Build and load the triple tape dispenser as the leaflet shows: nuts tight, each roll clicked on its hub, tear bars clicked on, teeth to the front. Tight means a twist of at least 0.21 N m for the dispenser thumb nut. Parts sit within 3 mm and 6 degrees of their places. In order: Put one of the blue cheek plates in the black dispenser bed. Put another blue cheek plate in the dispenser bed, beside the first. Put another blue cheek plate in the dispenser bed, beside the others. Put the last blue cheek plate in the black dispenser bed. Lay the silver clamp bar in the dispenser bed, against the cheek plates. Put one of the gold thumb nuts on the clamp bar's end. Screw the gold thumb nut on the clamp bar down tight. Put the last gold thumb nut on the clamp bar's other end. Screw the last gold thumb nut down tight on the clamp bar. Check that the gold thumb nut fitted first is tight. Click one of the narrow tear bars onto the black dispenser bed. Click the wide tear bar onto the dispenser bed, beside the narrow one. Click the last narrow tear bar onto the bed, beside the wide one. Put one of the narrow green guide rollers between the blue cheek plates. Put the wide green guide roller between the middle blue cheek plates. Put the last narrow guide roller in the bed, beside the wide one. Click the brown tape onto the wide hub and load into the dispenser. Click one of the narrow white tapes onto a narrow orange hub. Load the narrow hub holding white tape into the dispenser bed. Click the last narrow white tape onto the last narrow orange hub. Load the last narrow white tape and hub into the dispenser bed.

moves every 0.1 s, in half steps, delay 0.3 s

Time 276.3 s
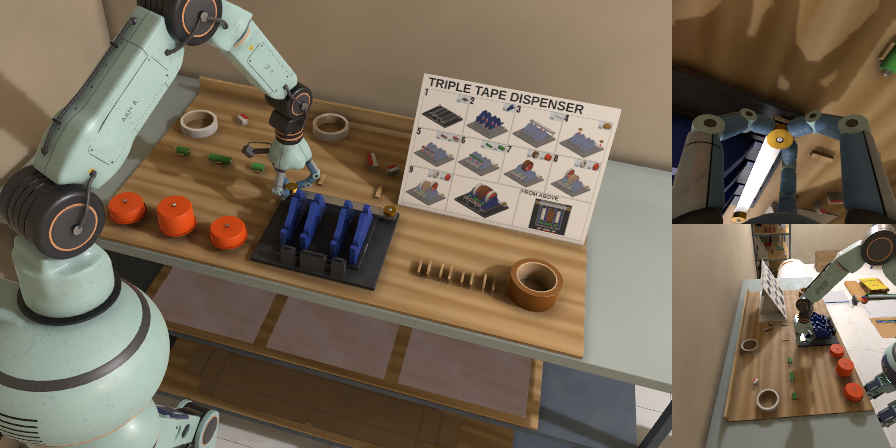C543 R481747541500600500542500591020t500480631i511507629m486516631e442618500

Rt500504498i499499499m503494497
Rt500499500i499501500m500501500
Rt500498500i501503500m498501500
Rt500496500i503503500m496502500
Rm496501500
hold
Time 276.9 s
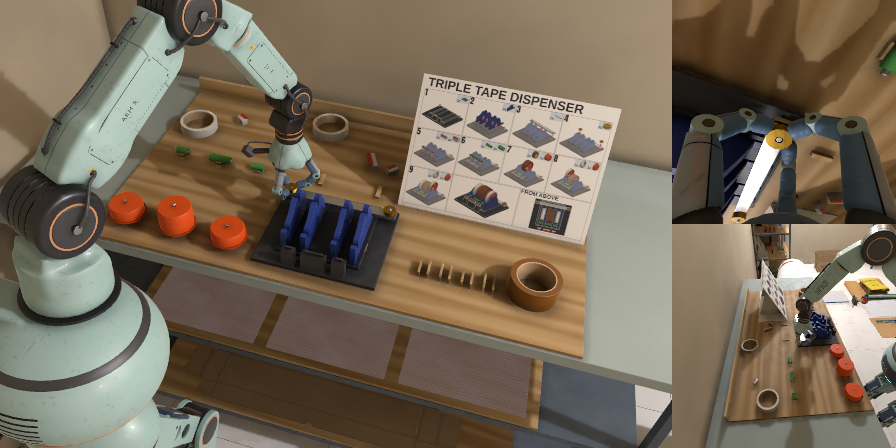C543 R481747541500600500542500591021t500479631i511507629m486516631e442618500

Rm498500500
hold
hold
Rt500501500m499500500
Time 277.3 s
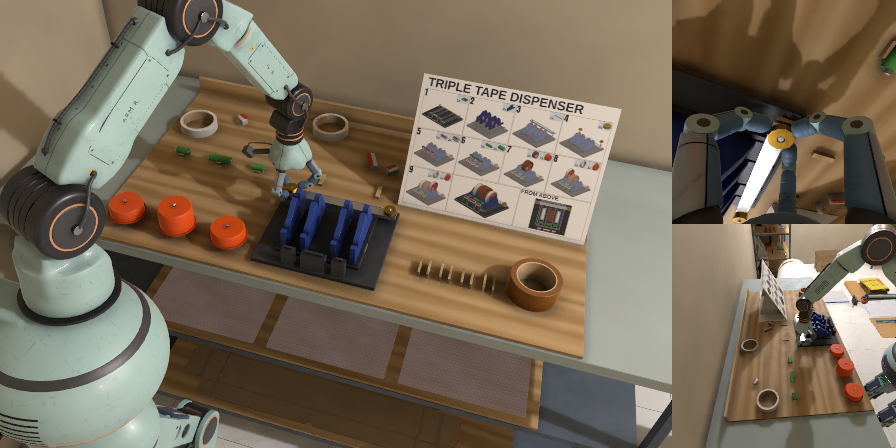C543 R481747540500600500543501590029t500475631i514510629m482518631e442618500

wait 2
R506498496500486500500
R510496495500472500500
R510496495500464500500
R507496498500464500500m502499500
R504498499500464500500i497498498
R503500499500466500500i496497497
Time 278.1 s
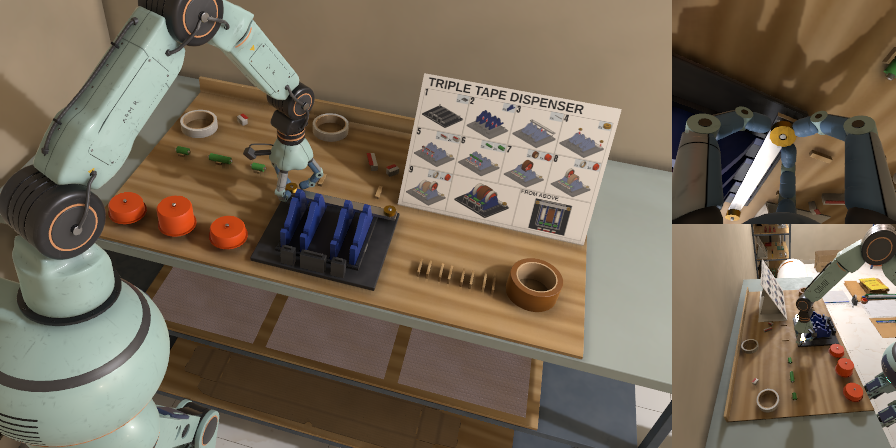C543 R482747540500600500533501594030t500476631i516511630m481518632e443618499

R503500499500480500500i495497497
R501498498500492500500i495496496
R501498498i494495496
hold
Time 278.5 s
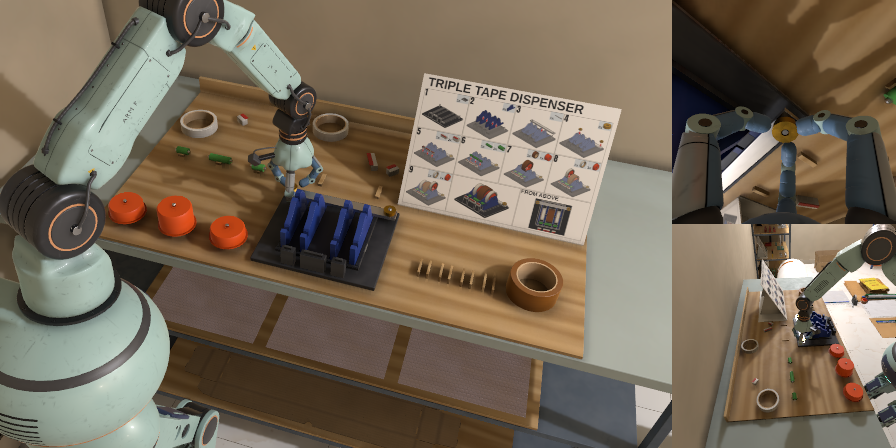C543 R483746540500600499507501600031t500476631i517513631m482517631e443618499

Ri494494495
Ri494493495
Ri493493494
Ri493492494
Rt500505501i501496500m500493501
Ri503498501
Ri503499502m501494501
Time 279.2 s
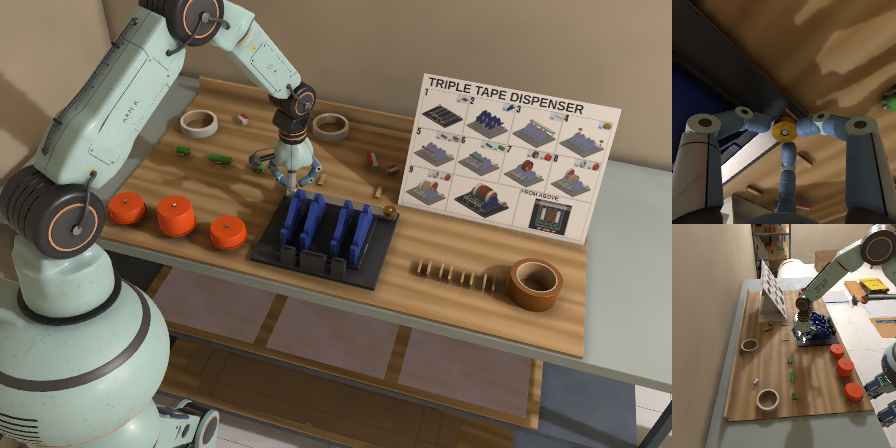C543 R483746540500600499503501600030t500476631i516513630m483517631e443618499

R501500498t500498500m503496500
R500502500500508500500i501498500m504497500
R500502500500546500500i501498500m504497500
R501500498500588500500m504498500
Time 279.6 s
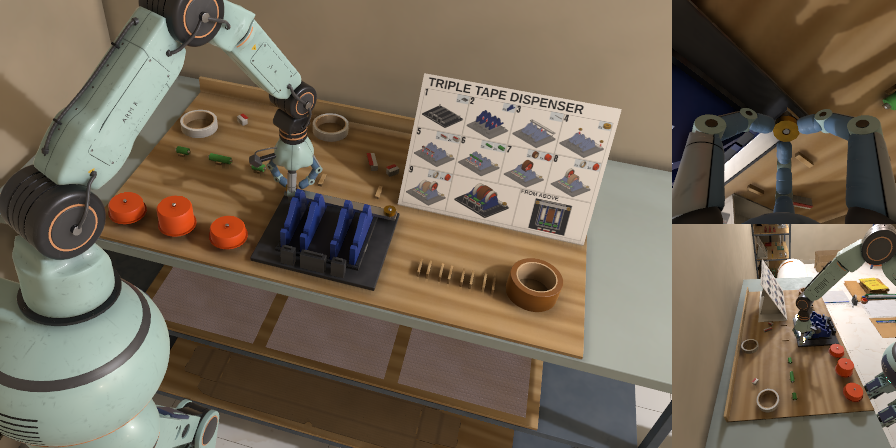C543 R483746539500600499503501600027t500480633i519514632m483510633e443618499

R503500499500606500500t500501500m501500500
R502500501500608500500t500505498i494497497m504498496
R500500500500612500500t500508496i489494494m508495493
R498500499501604498500t500510494i487493492m511493491
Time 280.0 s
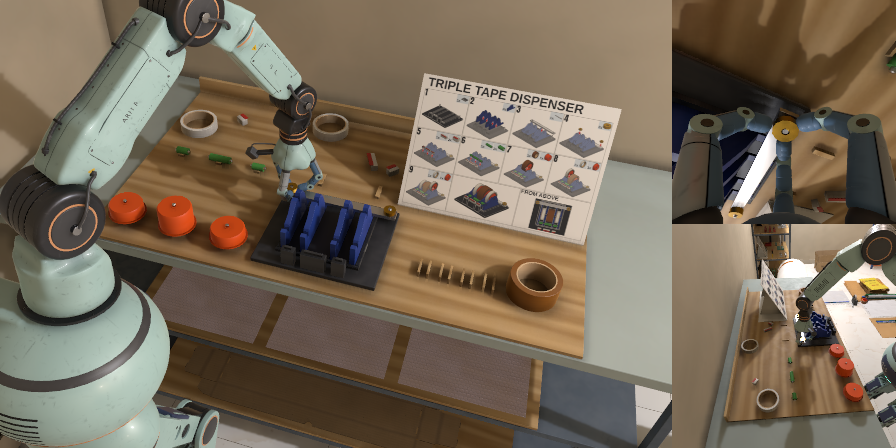C543 R483746539500600499546501589026t500477632i521512633m487508633e443618499

R499498502501562498500t500510495i490494494m510494493
R501498503500522500500t500510495
hold
Rm509493494
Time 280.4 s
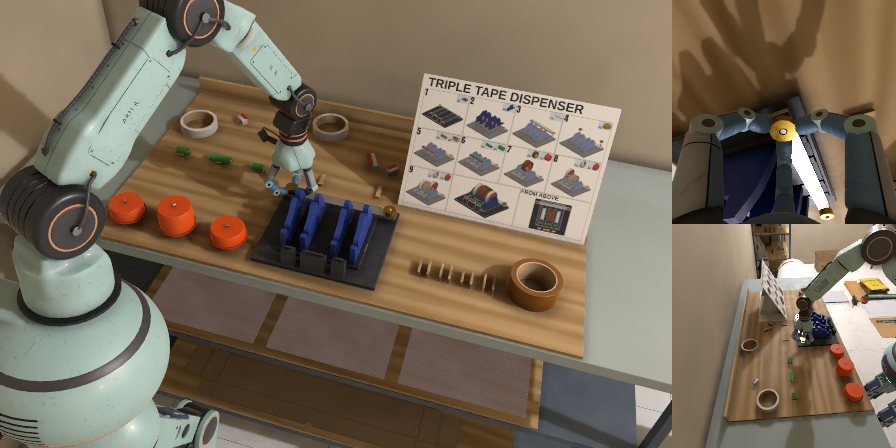C543 R484747539500600499595500531021t500478632i517510631m489507631e443618499

hold
hold
R500500500500500500500
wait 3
Rt500507497i494496497m505496496
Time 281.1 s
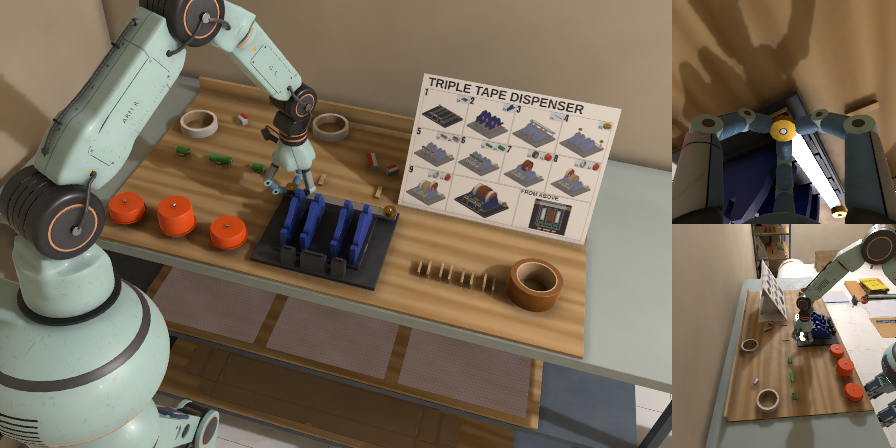C543 R484747539499600499596501527020t500479632i517510631m489507631e443618499

Rt500501500i499499500m501499500
Rt500498500i501501500m499501500
Rt500496500i503502500m497502500
Rt500495499i504502499m496502499
Rt500497500
Rt500500499i501500500m493504500
Rt500501500i500500501m494503501
Ri500500501m495503501
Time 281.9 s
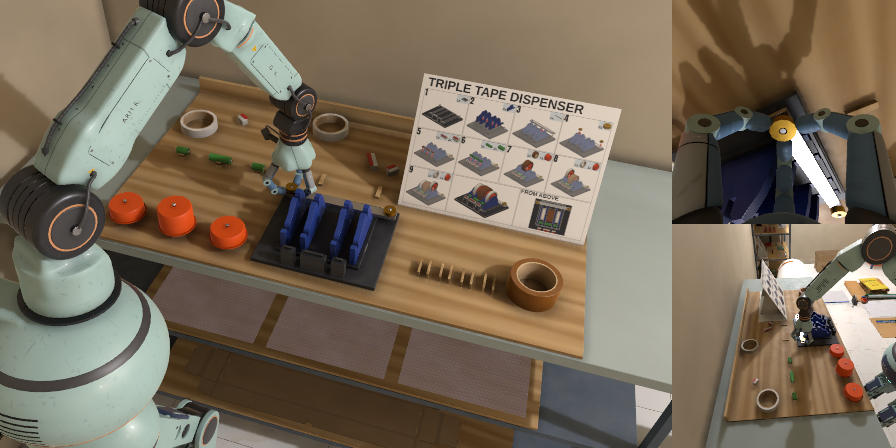C543 R484746539499600499596501527027t500475632i520512632m486509631e443618499

Rt500501501m497501501
R500500500500486500500m497501501
R501500503500454500500
R501498504502428501500
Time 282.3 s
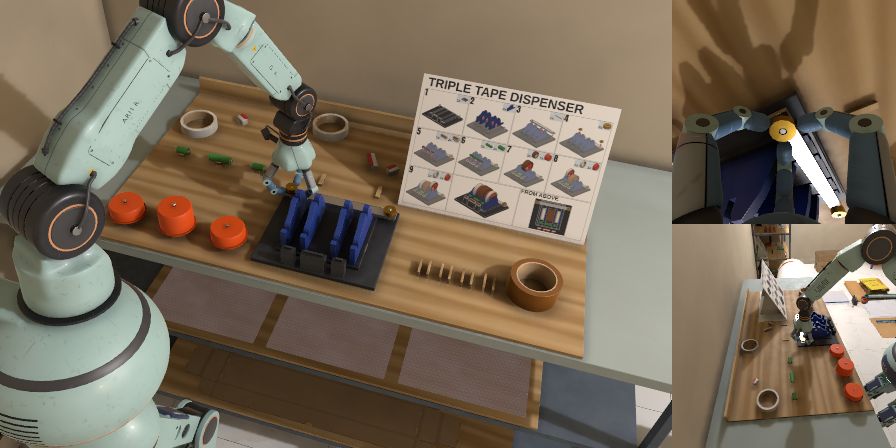C543 R484747539499600499596501527033t500474632i521512632m481512631e443618499

R499498504502418501500
R499500502501418498500
R500500500501416498500
R500500500500416500500
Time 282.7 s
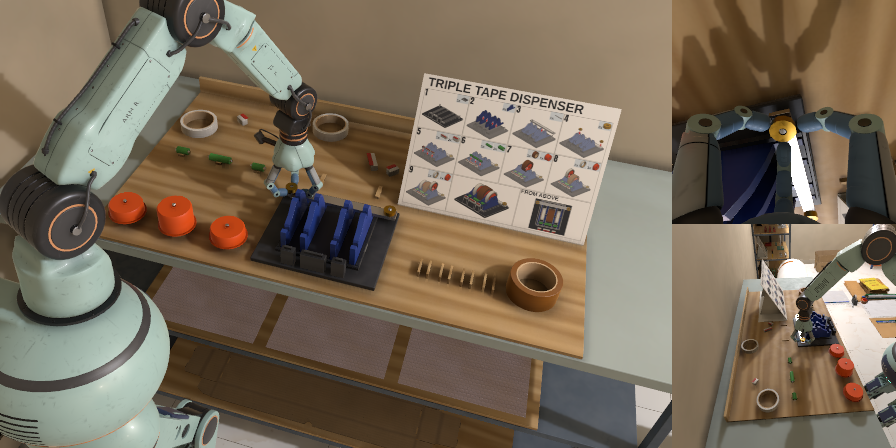C543 R484746540499600500583501556034t500475633i521512632m478513632e443618499

R500500500500418500500
R499500502500430500500
R500500500500462500500
hold
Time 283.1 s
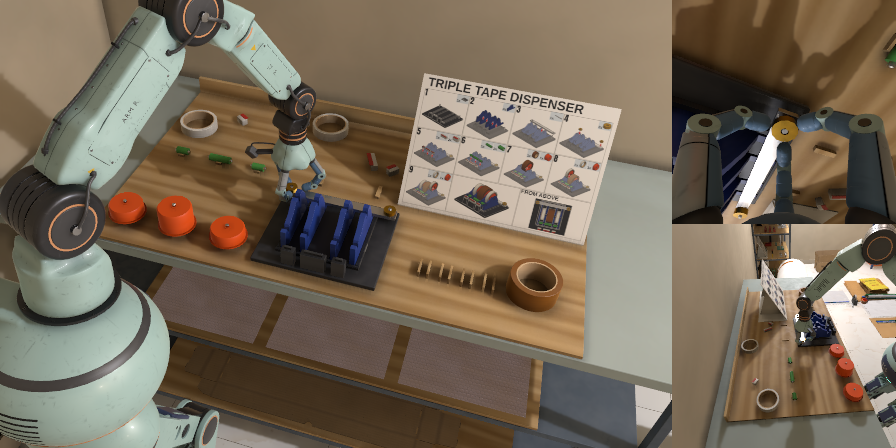C543 R483746540500600500534500594034t500475633i521512632m478513632e443618499

hold
R496502501
R493502502t500506499i496497500m504498500
R495500502
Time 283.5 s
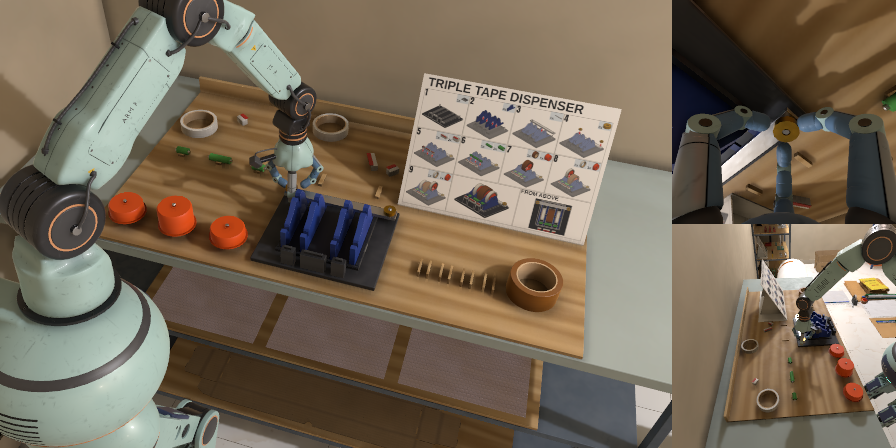C543 R483746540500600500502500600034t500475633i521513632m478513632e443618499

Rt500505500m504498500
Rt500498500i496498500m504497500
Ri496498500m504497500
Ri500501500m504497500
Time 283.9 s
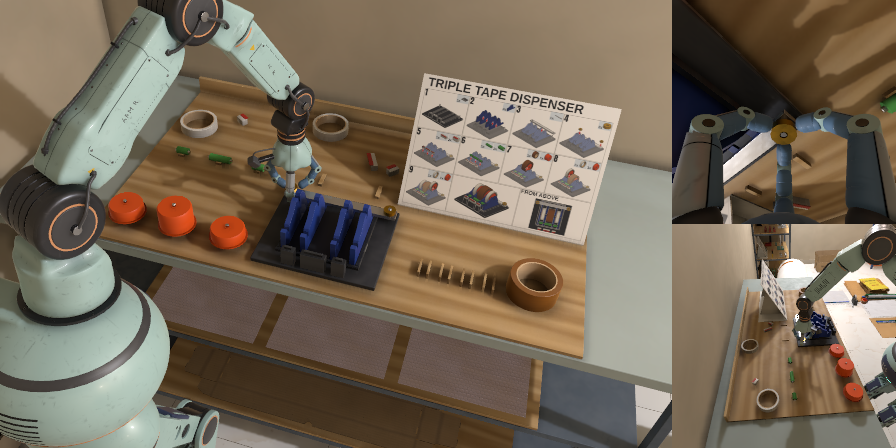C543 R482747540500600500502500600028t500479632i519511632m480512632e442618499

R500500500500508500500t500502499i498499499m502499499
R501500498500546500500t500506498i494497496m506497496
R501500498500586500500t500506497i492496495m506497495
R501500498500606500500t500504498i493497496m505496496
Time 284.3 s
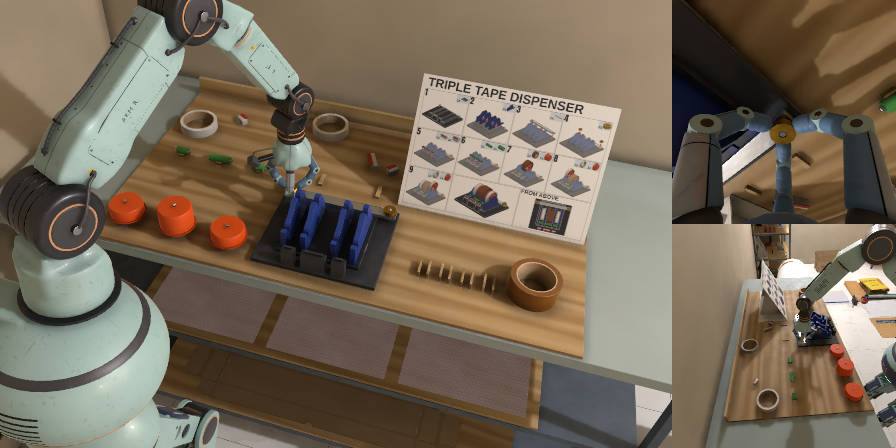C543 R482746540500600500503500600025t500477632i517510633m484509633e442618499

R501500498500610500500t500504498i492496496m506496496
R501500498500612500500t500505497i491495495m507495495
R501500498500604500500t500506497i490495494m509495495
R501498498500564500500t500507496i489494493m510494493
